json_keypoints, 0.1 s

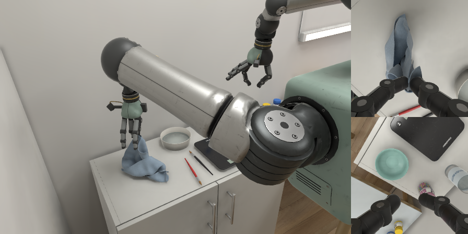R 529 -175 1114, 14 0 -99, 75 66 11, 21, tips 0 -20 145, 23 102 129, 0 19 146, -23 102 129. L 645 299 979, -1 0 -100, 76 -65 0, 0, tips 0 9 145, 23 -77 145, 0 -8 147, -23 -78 145. Camera -175 542 1510, 78 -39 -49, -48 -88 -5
{"right": {"points": [512.3, -175.5, 1232.9, 513.3, -188.4, 1111.9, 543.8, -161.6, 1116.2], "thumb": [0.0, -20.0, 145.0], "index": [23.0, 102.5, 128.9], "middle": [0.0, 18.5, 146.1], "ring": [-23.0, 102.4, 129.0]}, "left": {"points": [645.3, 299.2, 1099.0, 652.3, 292.7, 978.9, 637.1, 305.8, 979.0], "thumb": [0.0, 9.4, 145.0], "index": [23.0, -77.0, 144.8], "middle": [0.0, -7.8, 147.1], "ring": [-23.0, -77.6, 145.3]}}

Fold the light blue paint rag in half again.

{"right": {"points": [512.3, -175.6, 1233.0, 513.4, -188.4, 1112.0, 543.7, -161.7, 1116.2], "thumb": [0.0, -19.6, 144.9], "index": [23.0, 102.5, 128.8], "middle": [0.0, 17.9, 146.0], "ring": [-23.0, 102.5, 128.8]}, "left": {"points": [645.4, 299.1, 1099.2, 652.3, 292.7, 979.1, 637.0, 305.8, 979.2], "thumb": [0.0, -7.8, 136.4], "index": [23.0, -77.8, 144.4], "middle": [0.0, 19.1, 132.1], "ring": [-23.0, -77.4, 145.4]}}
